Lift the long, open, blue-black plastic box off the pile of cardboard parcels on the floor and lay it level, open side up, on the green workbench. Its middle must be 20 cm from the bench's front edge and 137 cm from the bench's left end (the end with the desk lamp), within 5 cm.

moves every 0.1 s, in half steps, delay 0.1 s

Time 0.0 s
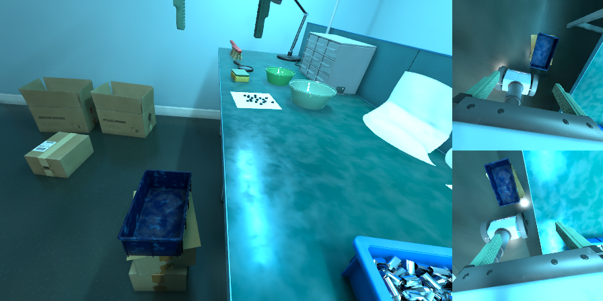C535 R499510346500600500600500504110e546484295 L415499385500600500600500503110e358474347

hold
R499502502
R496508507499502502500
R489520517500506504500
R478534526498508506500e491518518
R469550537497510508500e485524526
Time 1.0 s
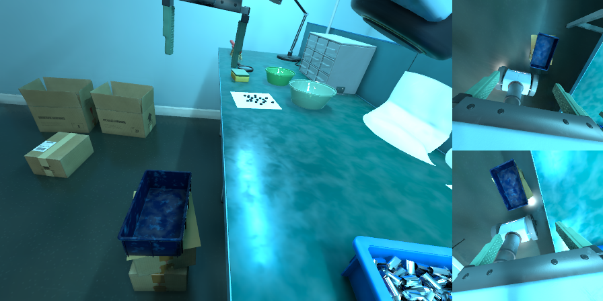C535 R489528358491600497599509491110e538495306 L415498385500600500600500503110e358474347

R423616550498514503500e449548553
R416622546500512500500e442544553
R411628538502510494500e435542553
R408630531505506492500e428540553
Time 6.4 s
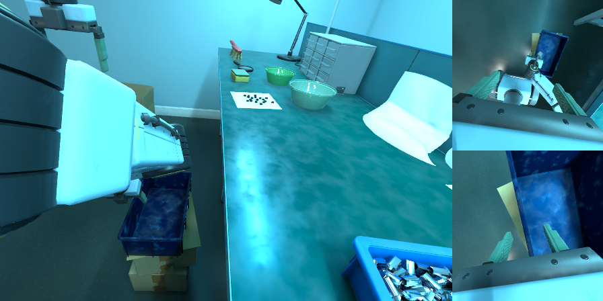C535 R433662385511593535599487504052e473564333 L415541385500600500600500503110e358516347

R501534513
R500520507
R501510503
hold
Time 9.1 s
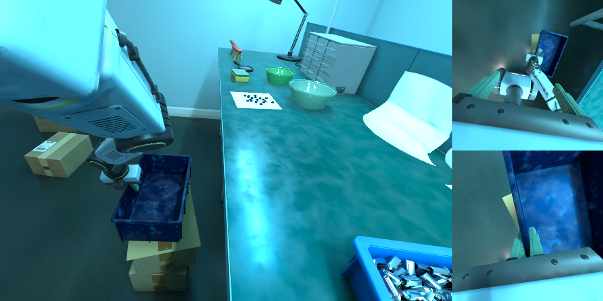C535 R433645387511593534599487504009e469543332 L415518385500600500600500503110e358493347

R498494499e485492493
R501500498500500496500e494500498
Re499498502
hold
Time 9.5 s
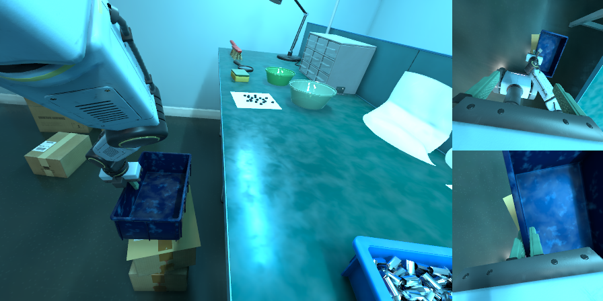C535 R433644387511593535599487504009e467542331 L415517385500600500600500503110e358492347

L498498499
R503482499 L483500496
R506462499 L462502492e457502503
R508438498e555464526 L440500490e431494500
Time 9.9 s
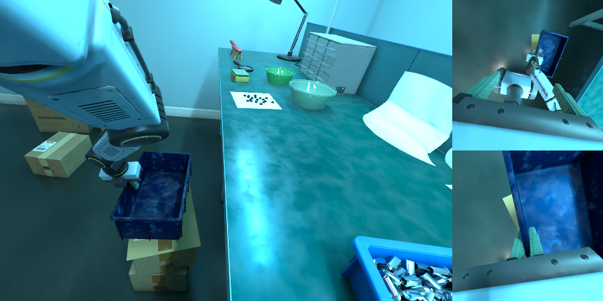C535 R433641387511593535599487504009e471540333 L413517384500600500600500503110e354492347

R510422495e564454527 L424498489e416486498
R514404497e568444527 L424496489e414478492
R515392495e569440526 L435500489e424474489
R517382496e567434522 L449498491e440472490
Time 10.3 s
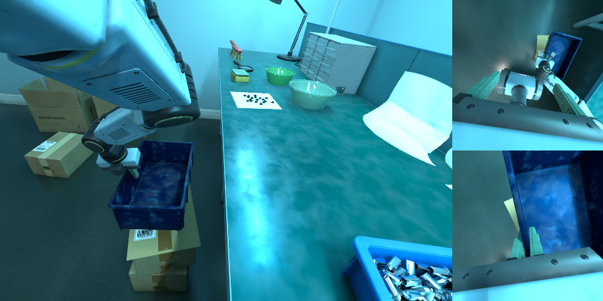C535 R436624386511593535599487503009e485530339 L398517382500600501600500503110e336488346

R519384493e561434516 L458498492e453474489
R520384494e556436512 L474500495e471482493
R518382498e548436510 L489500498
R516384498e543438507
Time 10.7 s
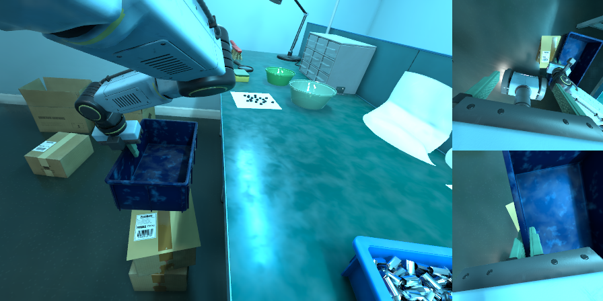C535 R440599385511593535599487504009e498516341 L391517381500600500600500503110e329484344

R514386497e537438505
R515388495e535440501
R518386495e534438498
R524386492e537440495
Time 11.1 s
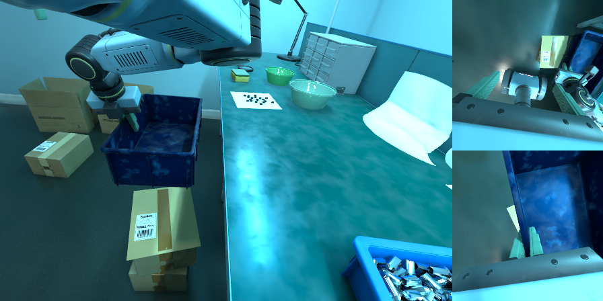C535 R443575384511593535599487504009e505503341 L391516381500600500600500503110e329484344

R530390491e540442490
R542396487e549448479
R555404481e558450469
R574422474e570460455
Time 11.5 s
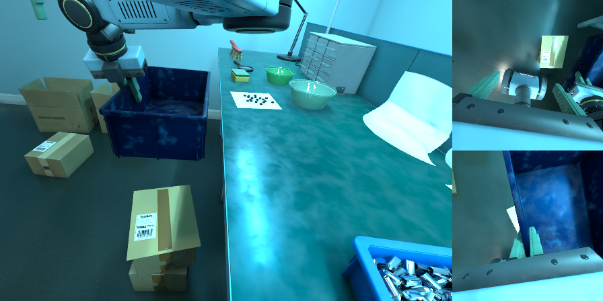C535 R451553381511593535599487504009e516492337 L391516381500600500600500503110e329484344

R589440469
R603462466
R609480463
R611496460
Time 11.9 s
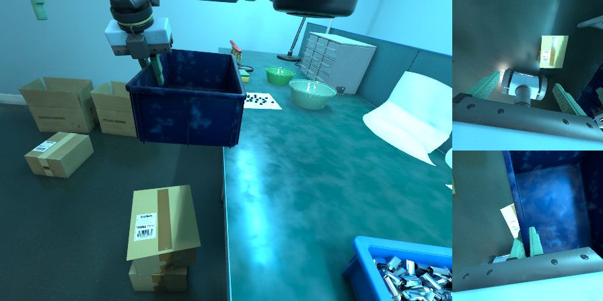C535 R470542374511593535599487504009e533489321 L391517381500600500600500503110e329484344

R609504461
R605506463
R604504465
R605504466
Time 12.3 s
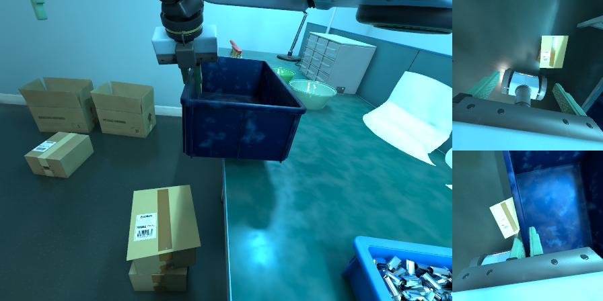C535 R493543366511593535599487504009e546489297 L391517381500600500600500503110e329484344

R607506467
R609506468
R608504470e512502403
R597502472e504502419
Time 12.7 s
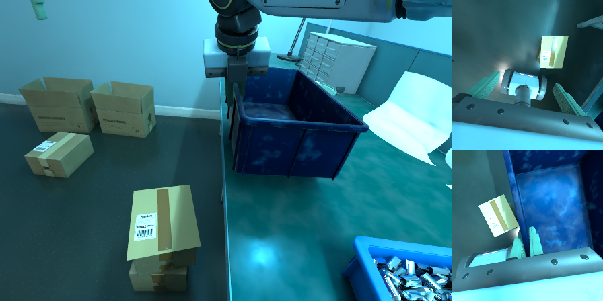C535 R516545359510593535599487504009e550488275 L391517381500600500600500503110e329484344

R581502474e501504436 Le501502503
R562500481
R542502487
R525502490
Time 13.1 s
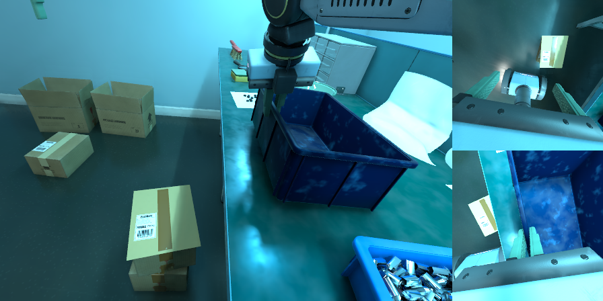C535 R532546354511593535599487504010e550489264 L391516381500600500600500503110e329485344

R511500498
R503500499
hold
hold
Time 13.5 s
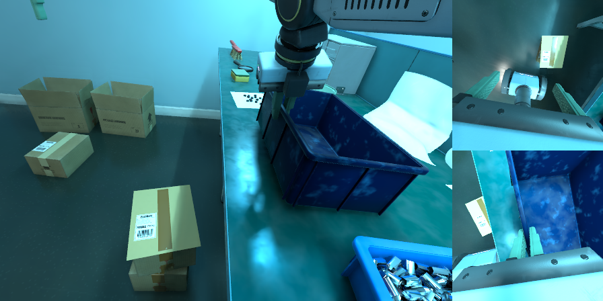C535 R534546353512593535599486504010e550489264 L391517381500600500600500503110e329485344

R500500500500500500500
R500504500501500503526
R500506500
R500504500500500500500
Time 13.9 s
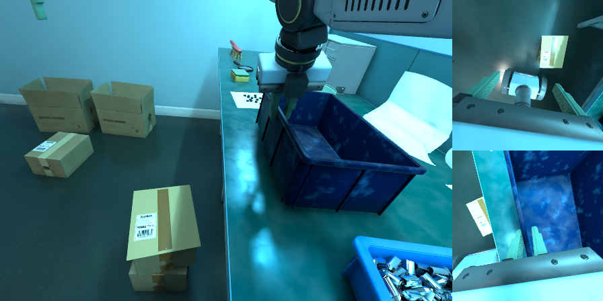C535 R534547353510593535599488504033e550489263 L391517381500600500600500503110e329485344

hold
R498500499500500500522
R499490497
R499474494500500500532
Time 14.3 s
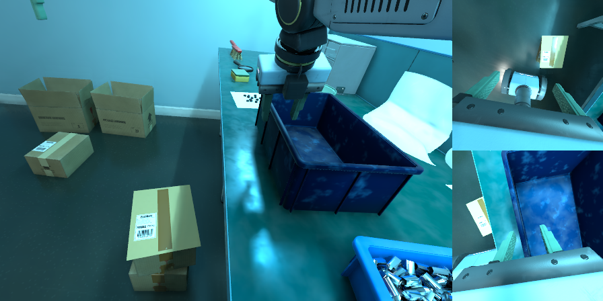C535 R534546353511593535599487504058e550489263 L391517381500600500600500503110e329485344

R495454492
R495438492500500500538
R496430488
R497428486
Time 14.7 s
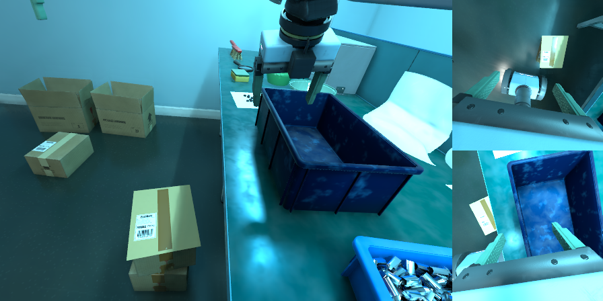C535 R533534351511593535599487504110e550488261 L390517381500600500600500503110e329485344

R497434486
R495446490
R497468493
R498488499
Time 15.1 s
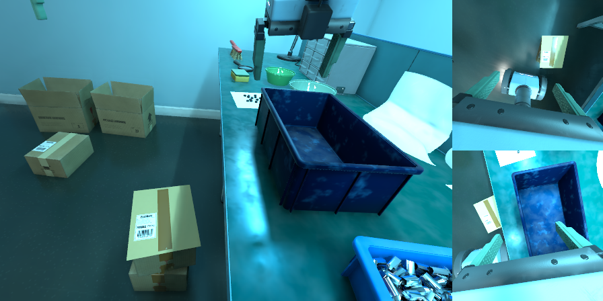C535 R532523349511593535599487504110e550488261 L390516381500600500600500503110e329485344

hold
hold
hold
hold
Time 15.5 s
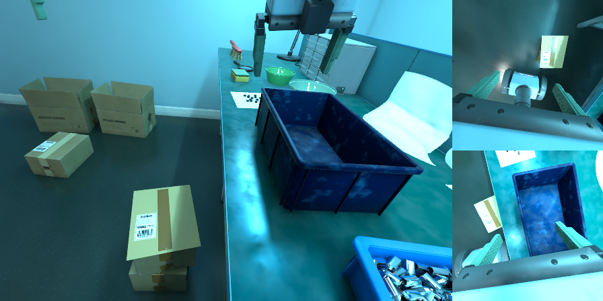C535 R532522349511593535599487504110e550488261 L391516381500600500600500503110e329485344

hold
hold
hold
hold
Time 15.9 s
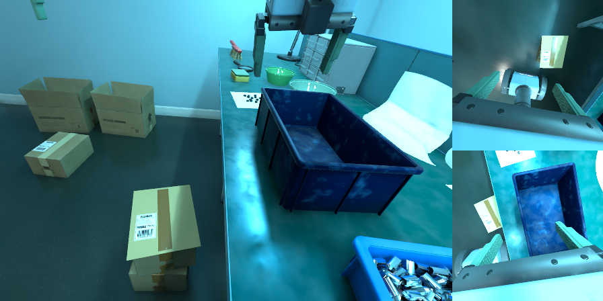C535 R532523349511593535599487504110e550488261 L391516381500600500600500503110e329485344

hold
hold
hold
hold
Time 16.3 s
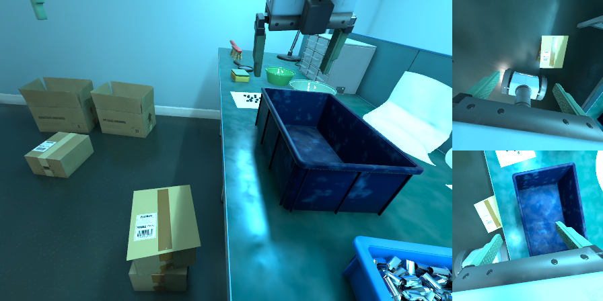C535 R532523349511593535599487504110e550488261 L391516381500600500600500503110e329485344

done
